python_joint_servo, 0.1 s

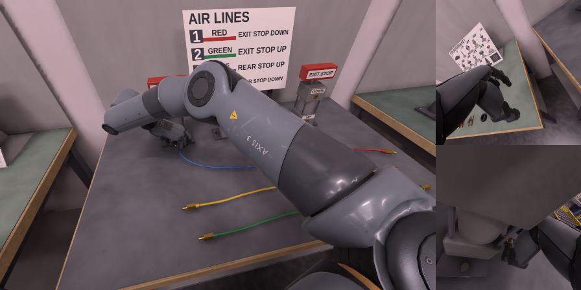R joints 104 17 -125 53 123 -98 168, 640 -156 25, 6 -9 -99, -57 -82 4, 4, tips 18 31 107, 25 58 108, 6 45 63, -14 43 57. L joints 44 141 -48 144 98 -32 38, 439 373 163, 0 0 -100, -100 -1 0, 38, tips 17 -9 123, 27 -84 125, 6 -44 75, -13 -40 67. Torso joints 581. Base. Head -28 42. Camera 124 -39 493, 66 -35 -67, -47 -88 0
right.servo_j([1.819, 0.295, -2.189, 0.928, 2.138, -1.708, 2.925])
right.gripper.move(0.004)
right.move_thumb(0.018, 0.031, 0.107)
right.move_index(0.025, 0.058, 0.108)
right.move_middle(0.006, 0.045, 0.063)
right.move_ring(-0.014, 0.043, 0.057)
left.servo_j([0.764, 2.457, -0.833, 2.513, 1.709, -0.560, 0.663])
left.gripper.move(0.038)
left.move_thumb(0.017, -0.009, 0.123)
left.move_index(0.027, -0.084, 0.125)
left.move_middle(0.006, -0.044, 0.075)
left.move_ring(-0.013, -0.040, 0.067)
torso.move(0.581)
base.move(0.000, 0.000, 0.000)
head.move(-0.489, 0.732)

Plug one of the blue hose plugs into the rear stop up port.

right.servo_j([1.811, 0.289, -2.188, 0.909, 2.134, -1.711, 2.918])
right.gripper.move(0.000)
right.move_thumb(0.020, 0.037, 0.104)
right.move_index(0.025, 0.053, 0.106)
left.servo_j([0.763, 2.455, -0.833, 2.512, 1.708, -0.560, 0.663])
left.move_ring(-0.013, -0.040, 0.066)
head.move(-0.487, 0.733)
